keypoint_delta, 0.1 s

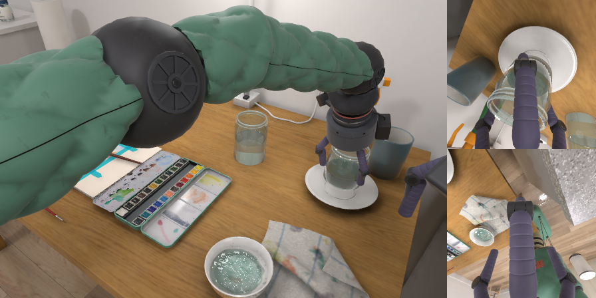R 245 256 204, 0 100 0, 83 0 -55, 102. L 258 404 511, 25 94 25, -68 35 -64, 83. Camera 474, 0 58 81, 100 0 0

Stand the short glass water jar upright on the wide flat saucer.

R500500500496500503504500498 L500501500515492513486507486
